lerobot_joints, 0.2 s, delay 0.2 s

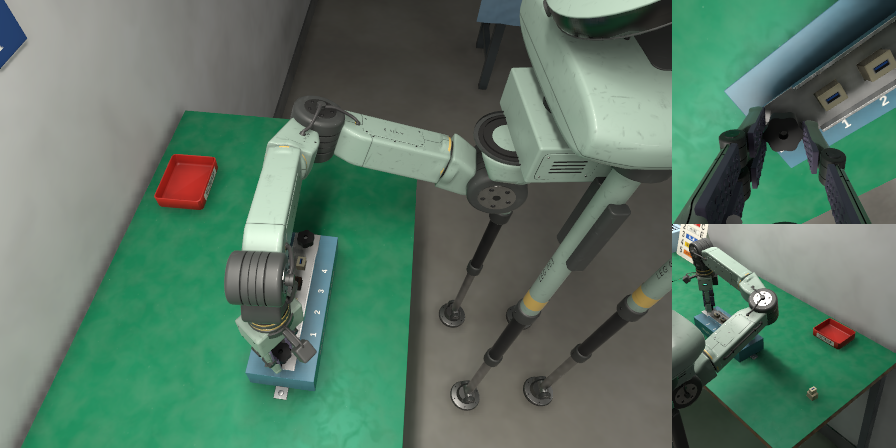R joints 11 104 -78 94 -75 101 -49, 632 314 100, 0 0 -100, -70 -71 0, 33. Torso joints 553. Base. Camera 528 599 857, 1 -58 -81, -100 0 -2
{"j1.pos": 11.2, "j2.pos": 104.4, "j3.pos": -77.6, "j4.pos": 94.1, "j5.pos": -74.6, "j6.pos": 101.2, "j7.pos": -49.5, "grip.pos": 27, "t1.pos": 553.4, "forward.pos": 0.0, "left.pos": 0.0, "turn_left.pos": 0.0}

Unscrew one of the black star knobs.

{"j1.pos": 10.7, "j2.pos": 103.8, "j3.pos": -77.4, "j4.pos": 93.7, "j5.pos": -75.1, "j6.pos": 101.5, "j7.pos": -105.5, "grip.pos": 0, "t1.pos": 556.1, "forward.pos": 0.1, "left.pos": 0.0, "turn_left.pos": 0.0}
